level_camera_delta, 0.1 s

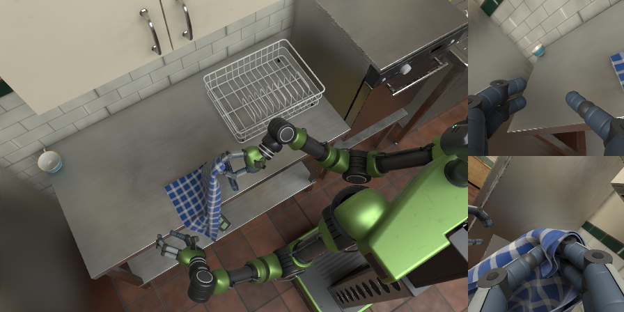R -74 1141 466, -96 -5 -28, -18 -68 71, 0, tips 0 -6 146, 12 6 147, -12 5 147. L -261 1297 278, -78 21 59, 56 66 49, 44, tips 0 31 145, 12 -30 147, -12 -30 146. Camera 2360, -2 91 41, 100 3 0

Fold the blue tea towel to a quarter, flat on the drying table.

R487431519513489502500t500524487i500483492m500480490 L520476510521499494500t500500500i500500500m500500500
